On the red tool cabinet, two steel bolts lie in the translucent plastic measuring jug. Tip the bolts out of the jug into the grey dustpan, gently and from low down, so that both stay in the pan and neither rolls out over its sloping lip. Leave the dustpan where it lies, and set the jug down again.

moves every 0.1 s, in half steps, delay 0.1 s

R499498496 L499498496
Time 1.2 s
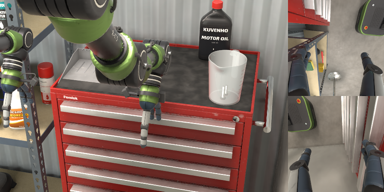C530 R503705553501600500525500597126t500425646i512574647m488574647e486619491 L395705581500600500475500403126t500575645i512426647m488426647e379619519

R503498497506504501500
R508496501513510503500
R516496500521516506500
R519492497528518508500
R522488495533522509500
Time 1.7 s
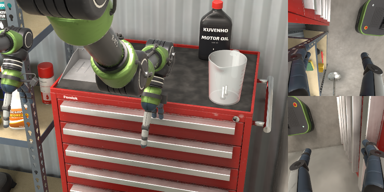C530 R504705554499600508531493595126t500425646i512574647m488574647e487622487 L395705581500600500475500403126t500575645i512426647m488426647e379619519

R523482494536524509500
R525476492539526509500
R522472492540528511500
R522472492539528512500
R522474495540528514500
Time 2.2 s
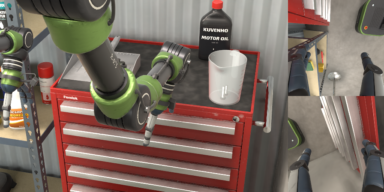C530 R509701553496594535549472582126t500425646i512574647m488574647e487633470 L396705581500600500475500403126t500575645i512426647m488426647e379619519

R524476498540528514500
R524478501538528515500
R525480505538528515500
R528484508537530516500
R530486511537530516500
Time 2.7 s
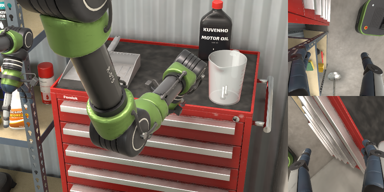C530 R515696554496580560568458560126t500425646i512574647m488574647e486639457 L396705581500600500475500403126t500575645i512426647m488426647e379619519

R531484513536530515500
R529484513536530515500
R529482510536532515500
R528482508538532515500
R528478508537532513500
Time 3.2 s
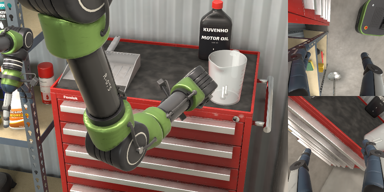C530 R521693558504562578584455531126t500425646i512574647m488574647e485642449 L396705581500600500475500403126t500575645i512426647m488426647e380619519

R525476508537532513500
R525476508537532513500
R522476508537532513500
R522478508536532512500
R520478509536532512500
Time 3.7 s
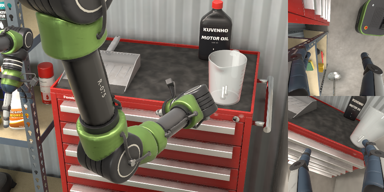C530 R527688561518540590592460499126t500425646i512574647m488574647e482644443 L396705581500600500475500403126t500575645i512426647m488426647e380619519

R520480509534534513500
R522484511534534513500
R523486512533536514500
R527486514531536513500
R528486515529538513500
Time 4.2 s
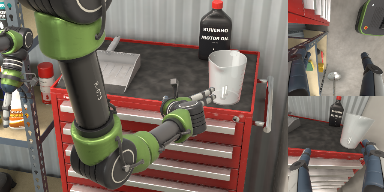C530 R533683564538521590591473468126t500425646i512574647m488574647e479645439 L396705581500600500475500403126t500575645i512426647m488426647e380619519

R532484517529540513500
R532482520526540512500
R532480520523538512500
R529478520520536512500
R526482515516534513500
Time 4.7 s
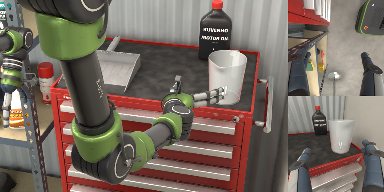C530 R540680568561509579579490440126t500425646i512574647m488574647e479644442 L396705581500600500475500403126t500575645i512426647m488426647e380619519

R520488512510530512500
R513492510508522509500
hold
hold
hold
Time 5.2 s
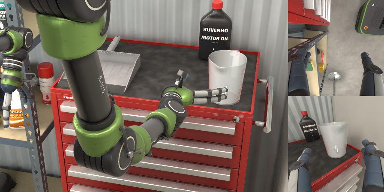C530 R544678570573508568568500427126t500425646i512574647m488574647e479643446 L396705581500600500475500403126t500575645i512426647m488426647e380619519

hold
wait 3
R499496496
hold
R499496496
hold
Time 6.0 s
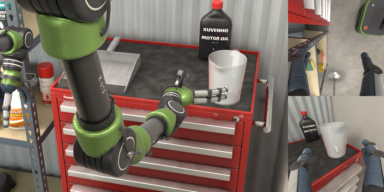C530 R544678570573508568568500427126t500425646i512574647m488574647e479644446 L396705581500600500475500403126t500575645i512426647m488426647e380619519

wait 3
L499502498e501500504
L499508498e501504504
L497514497e501510504
R499496498e497520497 L499516496e501514504
Re497524497 L499520496e501518504
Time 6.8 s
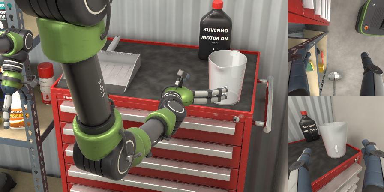C530 R544678570573508568568500427126t500425646i512574647m488574647e479645445 L395707581500600500475500403126t500575645i512426647m488426647e380620519

Re498530494 L500524497e501524504
R499494498500500500500e498534494 L499530498e502528506
Re498538494 L499534498e501530504
Re498540494 L497538497e501534504
Re498544494 L499540496e501538504
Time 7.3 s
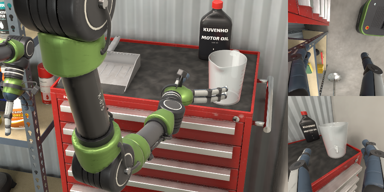C530 R544677570573508568568500427126t500425646i512574647m488574647e478652444 L396713581500600500475500403126t500575645i512426647m488426647e380626519

R499498496500500500500e498548494 L499544496e501542504
Re498550494 L500546497e501544504
Re497552497 L499548498e502546506
R499496498e499552498 L499550498e502546506
Re500552500 L499552498e502546506
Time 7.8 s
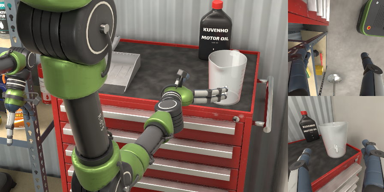C530 R544677570573509568568500427126t500425646i512574647m488574647e477662442 L396724581500600500475500403126t500575645i512426647m488426647e380636519

Re501552502 L499554498e501546507
Re501554502 L500556497e501546507
Re503554503 L499558496e502546506
Re502552506 L499558496e502546509
Re502552506 L497556497e502544509
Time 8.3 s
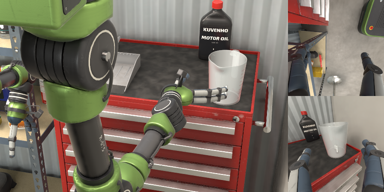C530 R544677570573509568568500427126t500425646i512574647m488574647e477673441 L396736581500600500475500403126t500575645i512426647m488426647e380647520

Re504552507 L499554498e501546507
Re505552509 L499554498e501548504
Re505552509 L500554497e501550504
Re506552511 L499552496e501550504
R499500498e506550513 L499550496e500550503
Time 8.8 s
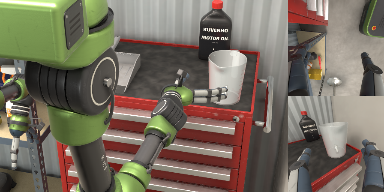C530 R544677570573509568568500427126t500425646i512574647m488574647e477685442 L396748581500600500475500403126t500575645i512426647m488426647e380658520

R500500497500500500500e506550513 L497548497e500550503
Re507550515 L499546498e501552502
Re507550515 L499544498e499556498
Re508548516 L500540497e500554497
R499498498e507542515 L499536496e500546500
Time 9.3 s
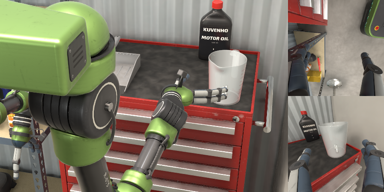C530 R544678570573509568568500427126t500425646i512574647m488574647e478696444 L395758581500600500475500403126t500575645i512426647m488426647e380670520

Re506534513 L500532497e501536502
Re505528512 L499528498e501526504
Re506524511 L499524498e501522504
L499520498e501516504
R499500498 L499516498e501512504
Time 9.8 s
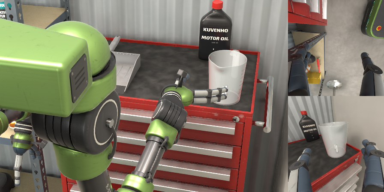C530 R544677570573509568568500427126t500425646i512574647m488574647e479703446 L395765581500600500475500403126t500575645i512426647m488426647e380678519

L500512497e501508504
hold
hold
L497500497
L497500497
hold
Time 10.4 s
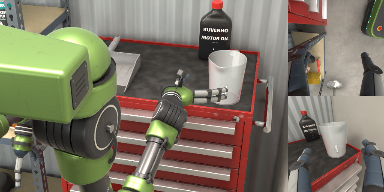C530 R544678570573509568568500427126t500425646i512574647m488574647e480706447 L396767581500600500475500403126t500575645i512426647m488426647e380681519

hold
R509506511
R520514527
R536518543
R545518551
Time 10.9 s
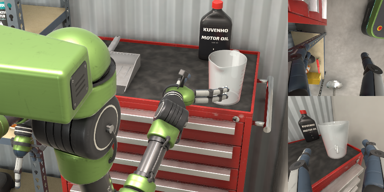C530 R546679573573509568568500427126t500425646i512574647m488574647e481705449 L395767581500600500475500403126t500575645i512426647m488426647e380681519

R554514556
R558510558
R557508554
R554506549
R546504540
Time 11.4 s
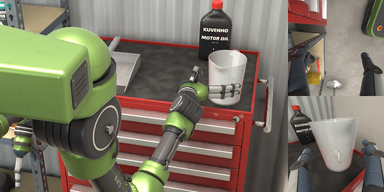C530 R558682585573508568568500427126t500425646i512574647m488574647e488701460 L395768581500600500475500403126t500575645i512426647m488426647e380681519

R534502532
R521500519
hold
hold
hold
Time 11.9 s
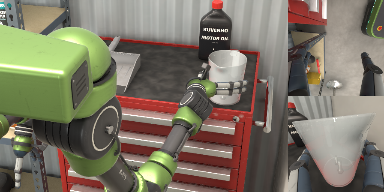C530 R564683591573509568568500427126t500425646i512574647m488574647e492697466 L395768581500600500475500403126t500575645i512426647m488426647e380681519

Rt500504500i500496500m500496500
Rt500505500i500495500m500495500
hold
Rt500504500i500496500m500496500
Rt500504500i500496500m500496500
Rt500504500i500496500m500496500
Rt500504500i500496500m500496500
Rt500504500i500496500m500496500
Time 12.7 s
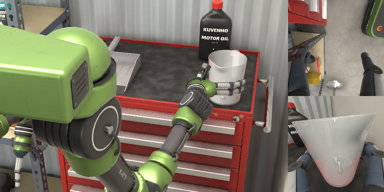C530 R564683591573509568568500427112t500435646i512564647m488563647e492697466 L395768581500600500475500403126t500575645i512426647m488426647e379681519

Rt500504500i500496500m500496500
Rt500504500i500501500m500496500
Rt500502500m500496500
Rt500505501i500496501
Rt500518502i500485502m500487502
Rt500531501i500475502m500477502
R497494497t500534499i500473501m500473501
R494476499t500534499i500473501m500473501
R486456501t500534499i500472501m500472501
R465436508499496506500
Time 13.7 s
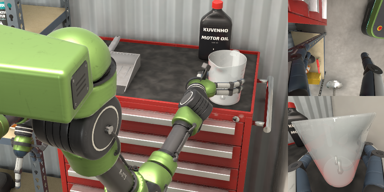C530 R563682591573509568568500427103t500441646i512561647m488560647e492697466 L395768581500600500475500403126t500575645i512426647m488426647e379681519

R446432513499492514500
R428436520499486524500
R418446524500480531500
R408456527499476537500
R401466528499476540500
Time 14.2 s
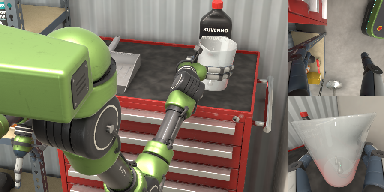C530 R552670594567517573572508432103t500441646i512561647m488560647e492695470 L395768581500600500475500403126t500575645i512426647m488426647e379681519

R392472530499476543500
R385476533500474541500
R377482537500474541500
R371486539499474540500
R369490539498476538500
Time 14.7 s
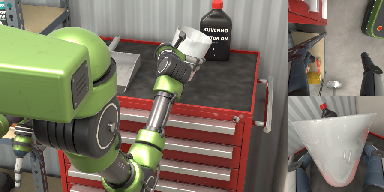C530 R529666602544535583578531445103t500441646i512561647m488560647e489693475 L395768581500600500475500403126t500575645i512426647m488426647e379681519

R369494539499476537500
R367498537499478537500
R367500540501478536500
R367504540500478534500
R369506539500478534500
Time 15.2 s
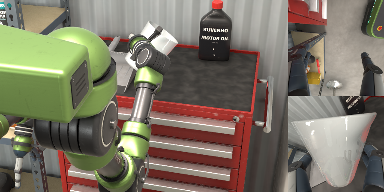C530 R501665611519545588574552458103t500441646i512561647m488560647e484691480 L395768581500600500475500403126t500575645i512426647m488426647e379681519

R370510538500478534500
R370510538501478536500
R371512539501478536500
R370514540499478537500
R371516539501476538500
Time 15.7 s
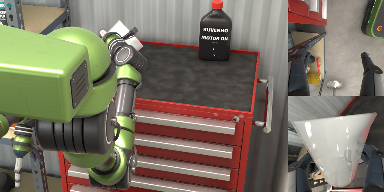C530 R475667619495546588566568468103t500441646i512561647m488560647e477688485 L395768581500600500475500403126t500575645i512426647m488426647e379681519

R376518538499476540500
R387520533499476540500
R401518530499478537500
R420516522500478534500
R439514517501482530500
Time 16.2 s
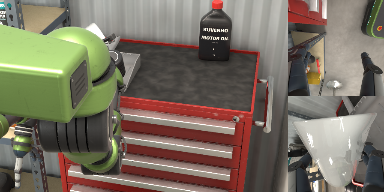C530 R446672628465541584547585478103t500441646i512561647m488560647e471682492 L395768581500600500475500403126t500575645i512426647m488426647e379681519

R462506508501488520500
R481502503
hold
hold
hold
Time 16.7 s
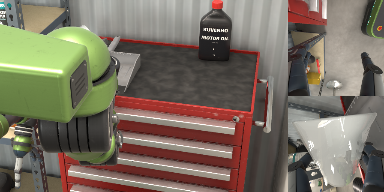C530 R437674631453536581537591481103t500441646i512561647m488560647e470679496 L395768581500600500475500403126t500575645i512426647m488426647e379681519

hold
hold
hold
R503496495
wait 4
R504502499495500512500
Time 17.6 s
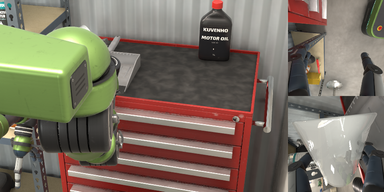C530 R437674631453536581537591481103t500441646i512561647m488560647e470679495 L395768581500600500475500403126t500575645i512426647m488426647e379681519

R508508501488500523500
R514512504482500535500
R518512506479500538500
R519508507479500538500
R521502506481500537500
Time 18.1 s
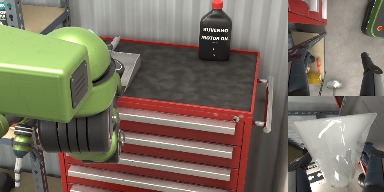C530 R439676632447534578522594473103t500441646i512561647m488560647e471678496 L395768581500600500475500403126t500575645i512426647m488426647e379681519

R519498507483500532500
R518496506486500527500
R515492506488500523500
R514490504487500521500
R514486504488500520500
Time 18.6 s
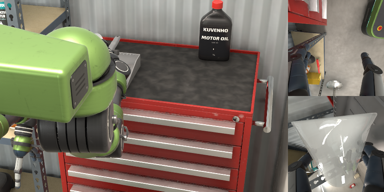C530 R443677634439531573500592461103t500441646i512561647m488560647e473675499 L395768581500600500475500403126t500575645i512426647m488426647e379681519

R517488504488500520500
R517488504488500520500
R517488504488500520500
R514488504490500519500
R514488504490500516500
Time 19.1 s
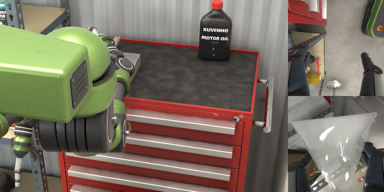C530 R446675636434528570485587452103t500441646i512561647m488560647e474673501 L395768581500600500475500403126t500575645i512426647m488426647e379681519

R508492501493500511500
hold
R502496496
hold
hold
hold
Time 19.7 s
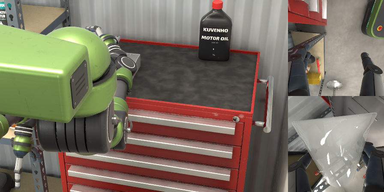C530 R447674636433526569480584449103t500441646i512561647m488560647e475671502 L395768581500600500475500403126t500575645i512426647m488426647e379681519

R511492491500502490500
R521486485501506479500
R536478481501508470500
R546474475502510465500
R559472471501512460500
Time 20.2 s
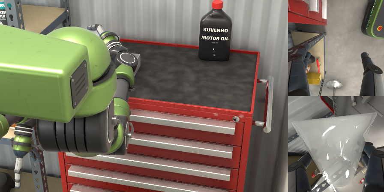C530 R450673635437532571487585450103t500441646i512561647m488560647e476674500 L395768581500600500475500403126t500575645i512426647m488426647e379681519

R568474467501514457500
R577472465501514457500
R583472462500514456500
R587472461501514455500
R591474459501514455500
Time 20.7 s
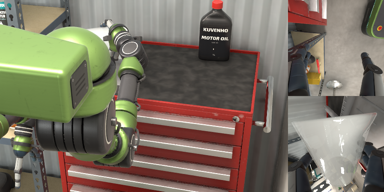C530 R465668629457548576509587451103t500441646i512561647m488560647e479679495 L395768581500600500475500403126t500575645i512426647m488426647e379681519

R595476458501514455500
R596478456501514455500
R599480457501514455500
R601480455501512455500
R601482455500512456500
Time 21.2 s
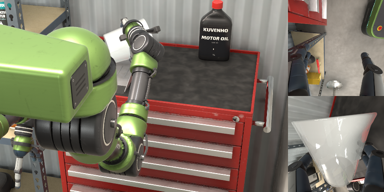C530 R488663620485558580534579449103t500441646i512561647m488560647e484682491 L395768581500600500475500403126t500575645i512426647m488426647e379681519

R601486455500514456500
R599488457501514455500
R599490457501514455500
R596492456501514455500
R596496456501514455500
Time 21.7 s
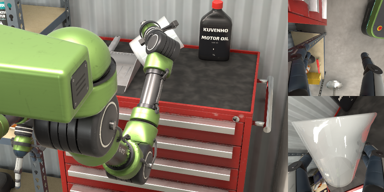C530 R508661612510558581552567446103t500441646i512561647m488560647e489685487 L395768581500600500475500403126t500575645i512426647m488426647e379681519

R592498457501514455500
R592500460501514455500
R587504461500514456500
R584508464500514456500
R580510465501514455500
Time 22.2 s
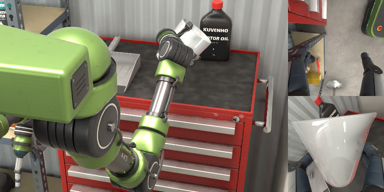C530 R531661603538548579566545440103t500441646i512561647m488560647e492688481 L395768581500600500475500403126t500575645i512426647m488426647e379681519

R576514466501514455500
R570516468501514455500
R567518471501514455500
R562524472500514453500
R558528473501514455500
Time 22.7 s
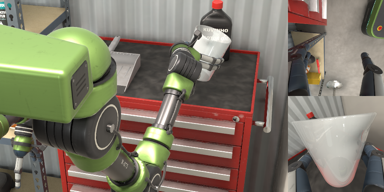C530 R548664597559531574571523433103t500441646i512561647m488560647e493691475 L395768581500600500475500403126t500575645i512426647m488426647e379681519

R562540472501514455500
R562552472501514457500
R556570474502510467500
R545576479502506480500
R527568485
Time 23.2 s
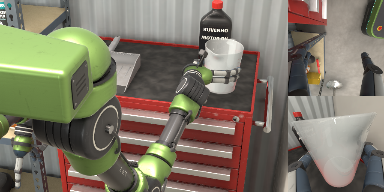C530 R561675592572511568569502427103t500441646i512561647m488560647e493695469 L395768581500600500475500403126t500575645i512426647m488426647e379681519

R514548491499502496500
R503526495
hold
hold
hold
Rt500517501i500486501m500485501
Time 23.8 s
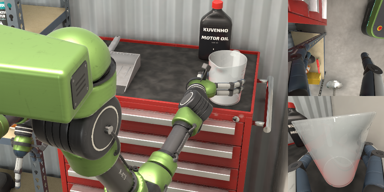C530 R564683590573509568568500427103t500441646i512561647m488560647e492697466 L395768581500600500475500403126t500575645i512426647m488426647e379681519

Rt500501500i500500501m500500501
Rt500499500i500502500m500502500
Rt500498500i500503500m500503500
Rt500497500i500503500m500503500
Rt500491500i500508500m500508500
Rt500489501i500509500m500511500
hold
